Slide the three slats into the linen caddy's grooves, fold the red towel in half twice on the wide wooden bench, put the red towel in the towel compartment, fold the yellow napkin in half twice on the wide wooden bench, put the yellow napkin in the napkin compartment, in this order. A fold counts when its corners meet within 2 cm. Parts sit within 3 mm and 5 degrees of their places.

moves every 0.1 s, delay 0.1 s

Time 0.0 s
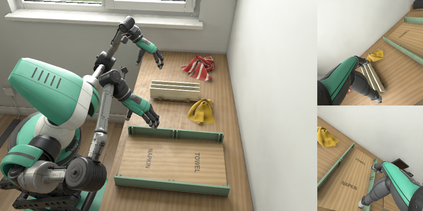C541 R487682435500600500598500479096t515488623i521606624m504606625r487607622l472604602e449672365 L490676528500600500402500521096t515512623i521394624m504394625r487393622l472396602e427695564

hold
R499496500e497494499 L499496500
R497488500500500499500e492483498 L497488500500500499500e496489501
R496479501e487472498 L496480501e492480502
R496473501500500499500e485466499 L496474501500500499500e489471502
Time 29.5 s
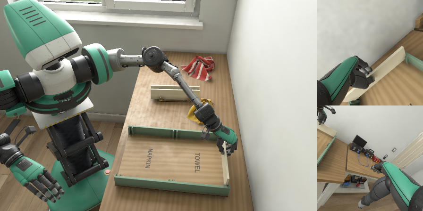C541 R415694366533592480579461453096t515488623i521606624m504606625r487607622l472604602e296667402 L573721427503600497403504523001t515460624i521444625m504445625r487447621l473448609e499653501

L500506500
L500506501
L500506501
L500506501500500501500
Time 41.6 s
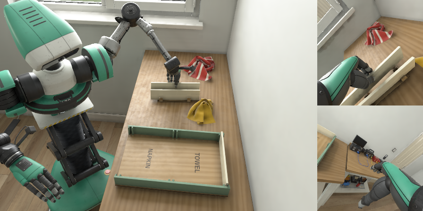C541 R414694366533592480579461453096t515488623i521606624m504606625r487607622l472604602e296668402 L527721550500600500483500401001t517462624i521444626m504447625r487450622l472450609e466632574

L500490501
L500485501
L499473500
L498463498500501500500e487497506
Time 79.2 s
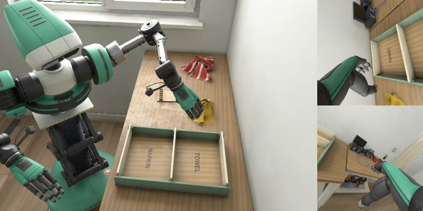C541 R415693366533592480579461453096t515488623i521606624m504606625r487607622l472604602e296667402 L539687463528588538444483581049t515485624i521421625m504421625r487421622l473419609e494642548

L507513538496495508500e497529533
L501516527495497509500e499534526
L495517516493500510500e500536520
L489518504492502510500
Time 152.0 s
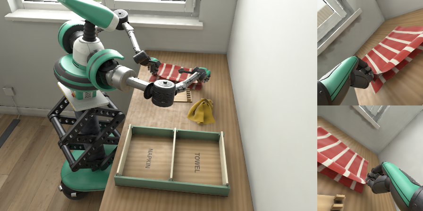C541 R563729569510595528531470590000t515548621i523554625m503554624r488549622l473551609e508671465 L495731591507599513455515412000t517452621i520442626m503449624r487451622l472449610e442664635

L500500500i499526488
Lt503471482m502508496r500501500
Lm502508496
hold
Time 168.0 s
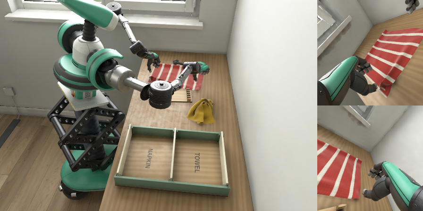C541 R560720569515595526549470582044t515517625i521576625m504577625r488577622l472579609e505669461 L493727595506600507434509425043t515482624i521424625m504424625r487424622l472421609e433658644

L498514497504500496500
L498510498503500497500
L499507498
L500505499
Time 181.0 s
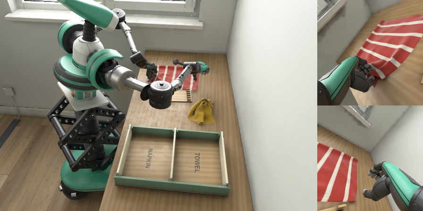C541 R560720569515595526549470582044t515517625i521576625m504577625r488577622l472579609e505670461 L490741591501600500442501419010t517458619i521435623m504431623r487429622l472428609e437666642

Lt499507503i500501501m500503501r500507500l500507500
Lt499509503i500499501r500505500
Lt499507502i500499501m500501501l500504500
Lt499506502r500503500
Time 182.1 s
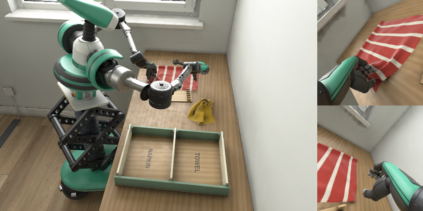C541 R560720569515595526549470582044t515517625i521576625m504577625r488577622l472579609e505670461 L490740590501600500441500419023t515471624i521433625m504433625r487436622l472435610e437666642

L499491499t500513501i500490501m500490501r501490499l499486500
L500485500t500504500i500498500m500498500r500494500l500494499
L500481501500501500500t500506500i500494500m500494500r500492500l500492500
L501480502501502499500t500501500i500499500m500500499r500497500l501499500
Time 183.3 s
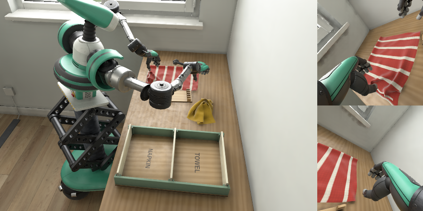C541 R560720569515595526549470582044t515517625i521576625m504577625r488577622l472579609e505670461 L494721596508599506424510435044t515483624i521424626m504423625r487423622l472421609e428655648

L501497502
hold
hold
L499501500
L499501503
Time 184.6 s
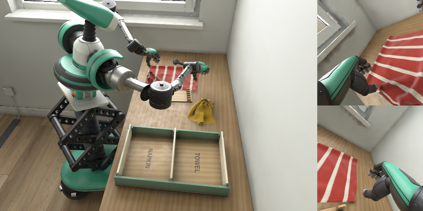C541 R560720569515595526549470582044t515517625i521576625m504577625r488577622l472579609e505670461 L493726611514598514431520430045t515483624i521424626m504423625r487423622l472421609e422657654

L499511521503496497500
L499514516502497497500
L498519510
L499516505
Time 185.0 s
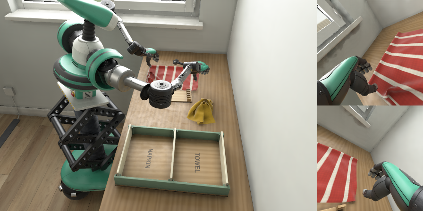C541 R560720569515595526549470582044t515517625i521576625m504577625r488577622l472579609e505669461 L492733620517597518436525428045t515483624i521424626m504423625r487423622l472421609e420659655

L500510503
L499508501
L499507499e504501498
L499505495
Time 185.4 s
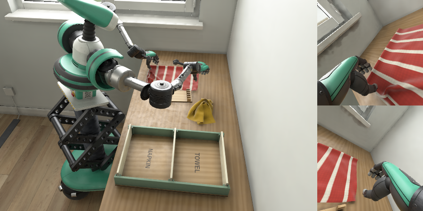C541 R560720569515595526549470582044t515517625i521576625m504577625r488577622l472579609e505669461 L492737620517597518436525428045t515483624i521424626m504423625r487423622l472421609e420661655

L499504491
L498502487
L497500485500500501500
L497500485
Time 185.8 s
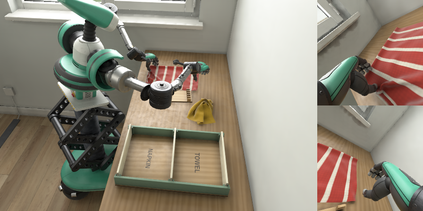C541 R560720569515595526549470582044t515517625i521576625m504577625r488577622l472579609e505670461 L491738615517597518436525428045t515483624i521424626m504423625r487423622l472421609e424662653

L497501486
L497501486499500500500
L497500485
L497500485e510500492
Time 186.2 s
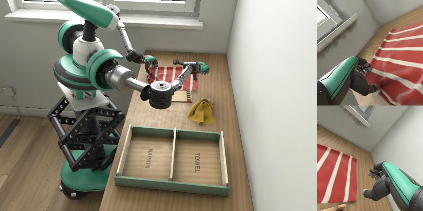C541 R560720569515595526549470582044t515517625i521576625m504577625r488577622l472579609e505670461 L490738610516597517436524427044t515483624i521424626m504423625r487423622l472421609e428664651

L497500485500500501500
L497500486
L497500486499500501500
L497500486
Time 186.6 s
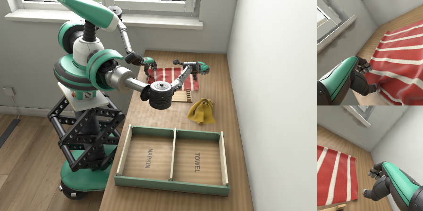C541 R560720569515595526549470582044t515517625i521576625m504577625r488577622l472579609e505670461 L489738603515597517435523427044t515482624i521424626m504423625r487423622l472421609e432664647

L497500486
L497500486t501501500
L497501486
L497501486499500501500
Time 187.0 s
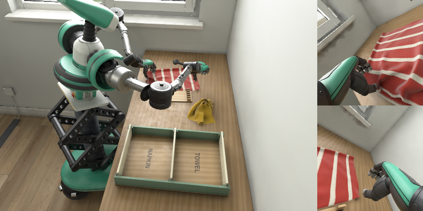C541 R560720569515595526549470582044t515517625i521576625m504577625r488577622l472579609e505670461 L488738597515597517435523427044t515483624i521424626m504423625r487423622l472421609e435666644

L497500486
L497500485t500501500e508501490
L497500485
L497500485
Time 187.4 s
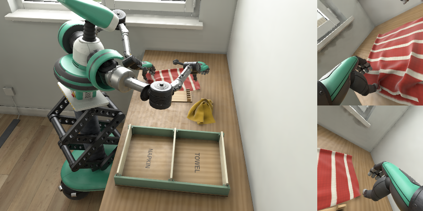C541 R560720569515595526549470582044t515517625i521576625m504577625r488577622l472579609e505669461 L487738590514598516435521427044t515483624i521424626m504423625r487423622l472421609e439667640

L498499486499500501500t500501500
L498496488
L498492490498500501500
L499488494498500502500
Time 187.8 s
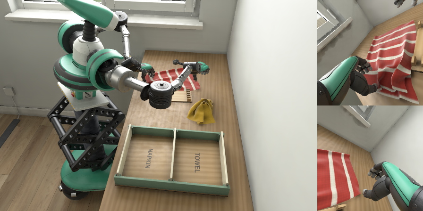C541 R560720569515595526549470582044t515517625i521576625m504577625r488577622l472579609e505670461 L486737585513598515435520427044t515483624i521424626m504423625r487423622l472421609e441668637

L500486497498500502500
L499488499498500502500
L499491500e498493502
L501493501499501501500
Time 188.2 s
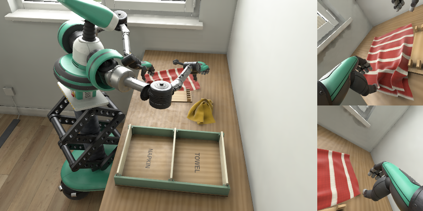C541 R560720569515595526549470582044t515517625i521576625m504577625r488577622l472579609e505670461 L485732584510599512434516426045t515483624i521424626m504423625r487423622l472421609e440666638

L503493503499502500500
L505491508499503500500
L507487512499504501500
L508485513499505502500
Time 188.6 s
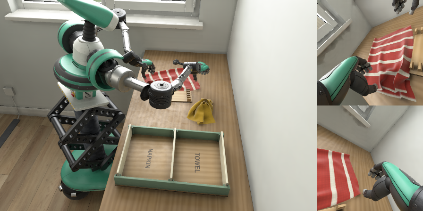C541 R560720569515595526549470582044t515517625i521576625m504577625r488577622l472579609e505670461 L487729586510599510432514428045t515483624i521424626m504423625r487423622l472421609e437663642

L509484512499506501500
L509484512499506501500
L508485512499505501500
L506489510499504501500
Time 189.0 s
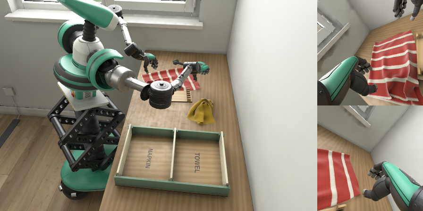C541 R560720569515595526549470582044t515517625i521576625m504577625r488577622l472579609e505670461 L491722591509599508426512434045t515483624i521424626m504423625r487423622l472421609e431660647

L504493506
L502496502500501500500
hold
hold
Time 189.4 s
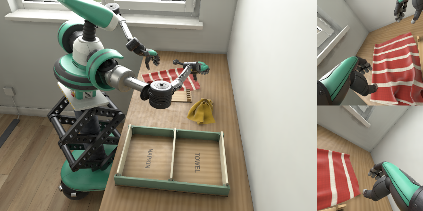C541 R560720569515595526549470582044t515517625i521576625m504577625r488577622l472579609e505670461 L492720594508599507424511436045t515483624i521424626m504423625r487423622l472421609e429659649

hold
R500500502500499500500 L499500501 B500500499
R500500504 L499500503500499500500 B499501496
R500500507500499500500 L499500504500498500500 B499501494
R499499510500498500500 L498500505500498500500 B499501491
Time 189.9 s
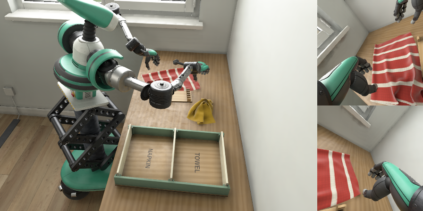C541 R560720569515595526549470582044t515517625i521576625m504577625r488577622l472579609e505669461 L492720594508599507424511436045t515483624i521424626m504423625r487423622l472421609e429659649

R500499513500497500500 L498500507500498500500e496496503 B498502489
R501500514500497500500 L498500508500497500500 B497503487
R500499517500497500500e509495514 L497499510500497500500 B497503485
R500498519500497500500 L497499511500496500500 B497503482
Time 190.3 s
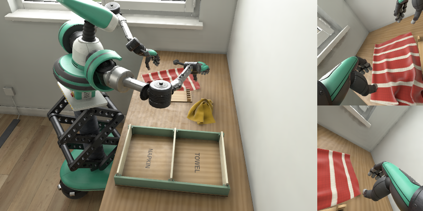C541 R560720569515596526548471583044t515517625i521576625m504577625r488577622l472579609e504668462 L492720594508599506424511436045t515483624i521424626m504423625r487423622l472421609e430658650

R501499521500496500500 L497500512500496500500 B497503481
R500500522500496500500 L497500512500496500500 B497504480
R500499524500496500500 L497500514500496500500 B496504478
R500500525500495499500 L496500514500495500500 B496504477
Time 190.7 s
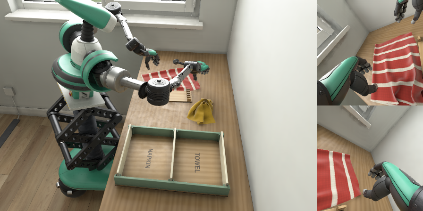C541 R560720570514596525548471583044t515517625i521576625m504577625r488577622l472579609e501667464 L492720594508599506424510436045t515483624i521424626m504423625r487423622l472421609e432659651

R500500525500495499500 L496499514500495500500 B496504477
R501499525501496500500 L497499514500495500500 B496504477
R501499525501496500500 L497500515500495500500 B496504477
R500500525500495500500e509498520 L496500514501495500500 B496504477
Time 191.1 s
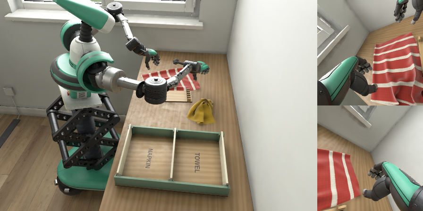C541 R560720570514596526548470583044t515517625i521576625m504577625r488577622l472579609e498668466 L492720594509599506424510436045t515483624i521424626m504423625r487423622l472421609e434659652

R500499525500495500500 L496500514501496500500 B496504477
R501498523500496499500 L497499513500496500500 B496504478
R501500521500496500500 L497500512500496500500 B496504479
R501500521500496500500 L497500511500496500500 B497504481
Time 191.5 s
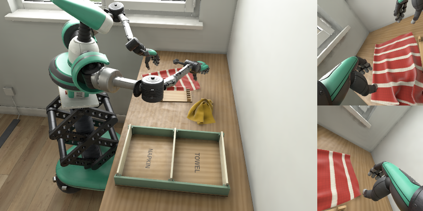C541 R560720570514596525548471583044t515517625i521576625m504577625r488577622l472579609e495668468 L492720594509599507424511436045t515483624i521424626m504423625r487423622l472421609e436659653

R500500519500497500500 L497500510500496500500e495497505 B497503483
R500499517500497499500e505501513 L498500510500497500500 B497503484
R500500514500497500500 L498499508500497501500 B498502486
R501497512501498500500 L498498506 B498502489
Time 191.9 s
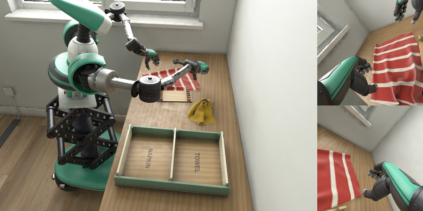C541 R560719570515596525548471583044t515517625i521576625m504577625r488577622l472579609e492669470 L492719594508599506424511436045t515483624i521424626m504423625r487423622l472421609e438658653

R500502509 L498501505500498500500 B498502492
R500500506500499499500 L499500504 B499501493
R500499504500499499500
hold
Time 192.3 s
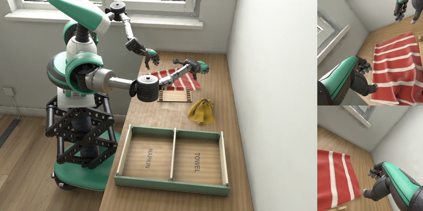C541 R560720570515596525548471583044t515517625i521576625m504577625r488577622l472579609e491670471 L492720594509599506424511436045t515483624i521424626m504423625r487423622l472421609e438658653

L500499500
hold
hold
hold
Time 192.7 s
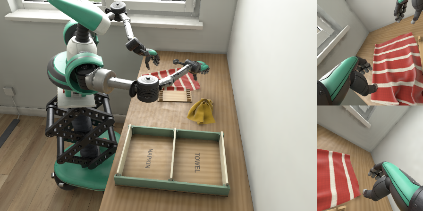C541 R560720570515596526548470583044t515517625i521576625m504577625r488577622l472579609e491670471 L492720594508599506424511436045t515483624i521424626m504423625r487423622l472421609e438658653

R500500500500501500500 L503499501500502500500t500499500
R499500500499503501500 L507499502500504500500
R498501501499506502500 L513499505500507501500
R498501502498508502500m500499500 L520499507500510501500m500501500r500501500
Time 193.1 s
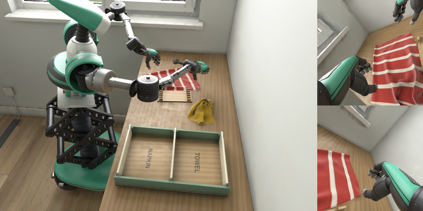C541 R560720570515596524551472581044t515517625i521576625m504577625r488577622l472579609e491668471 L494719595508599506421510439044t515483624i521424626m504423625r487423622l472421609e437658655

R497503502497510503500 L525499509500513501500
R498503501497512504500 L527499510499515501500
R498503501497513504500 L528498511499515500500e490500508
R498503501497513503500t500501500l500499500 L529497513499515500500i500501500
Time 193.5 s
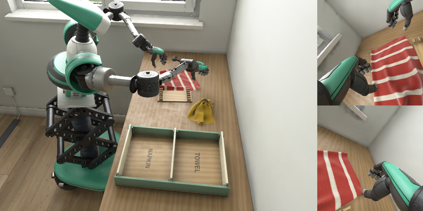C541 R559722570513597519565477573044t515517625i521576625m504576625r488577622l472579609e492663474 L505719599507600504411508456044t515483624i521424626m504424625r487424622l472421609e433659658

R497503501497512503500 L529497513500516500500
R498503501497512503500 L529498513500516501500
R498503501497513503500e502493511 L529498512499515501500
R498503501497513504500 L529498511499515500500i500501500l500501500
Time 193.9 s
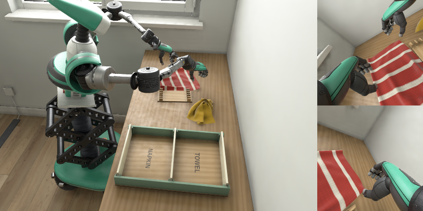C541 R558723570511599511580484558043t515518625i521576625m504576625r488577622l472578609e492661478 L519718605506600502402506480043t515482624i521424626m504424625r487424622l472421609e431661659

R497503501497512504500 L529499511499516500500e503501498
R498503501497512504500i500499500r500499500 L530501512500516501500
R498503501497513503500 L532507511500515501500
R499504501497513503500 L532514509499514501500i500499500
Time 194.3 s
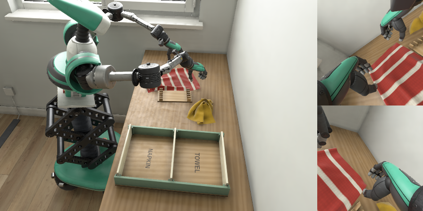C541 R557725570507600505590491543043t515518625i521575625m504576625r488576622l472578609e493660483 L532720610504600501400504503043t515482624i521425626m504424625r487424622l472422609e435662657

R498506501497512504500 L531520508500513501500
R498509501497511504500 L529524508500511501500
R499517500498509503500e502503513 L521527505500508501500
R499524501499505502500 L512527502500504500500e510513490
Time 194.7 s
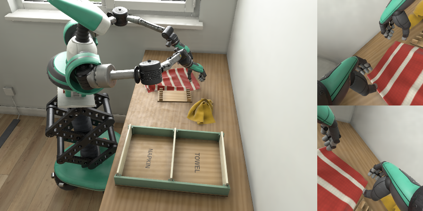C541 R556730571502600501596498527043t515518625i521575625m504576625r488576622l472578609e494660489 L544729614501600500402501520043t515482624i521424626m504424625r487424622l472422609e442670651

R499520500 L505521500
R499511500500501500500 L501512499
R499505499 L499506498
hold
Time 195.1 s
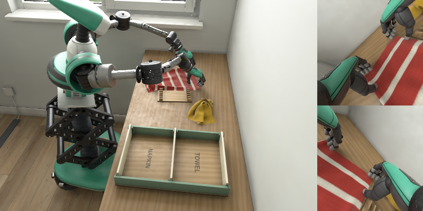C541 R556736571502600500597498525043t515518625i521575625m504576625r488576622l472578609e494663491 L545736614502600500402502521043t515482624i521424626m504424625r487424622l472422609e443672650

hold
hold
R500501500 L500501501
R500503500 L501503501
R500505501 L501506500
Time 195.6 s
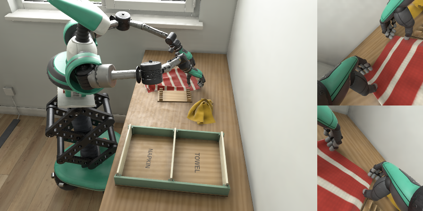C541 R556737571502600500597498525043t515518625i521575625m504576625r488576622l472578609e494663491 L546737614502600500402502520043t515482624i521424626m504424625r487424622l472422609e444673649

R501507501 L502507500
R501509500 L502508501
R500508500 L501508501
R500506500 L501507500
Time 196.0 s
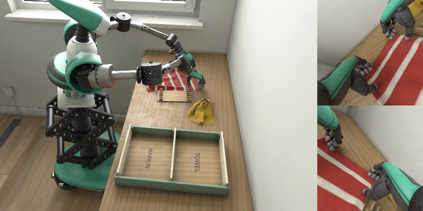C541 R556740571501600500597498525043t515518625i521575625m504576625r488576622l472578609e495665491 L546740614502600500402502521043t515482624i521424626m504424625r487424622l472422609e444675649

R499505500 L500505500t500499500
R500505500
hold
Rt501500500
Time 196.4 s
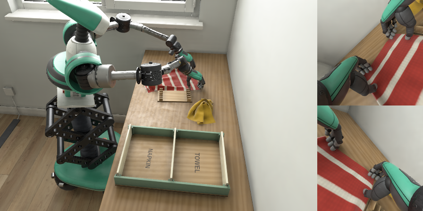C541 R556740571501600501597498525042t514518624i521575625m504576625r488576622l472578609e495665492 L546740614502600500402502520043t515483624i521425626m504425625r487424622l472422609e444675648

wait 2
Rt501503500i500499500m500499500r500496500l500495500 Li500501500r500504500l500504500
Rt501511498i500495499m500497499r500494500l500494500 Lt501490499i500505499m500502500r500506500l500506500
Rt502519497i500491499m500495499 Lt501481496i500510498m500505499
Rt502521496i500490499m500495499 Lt502476495i500513498m500506499r500503500
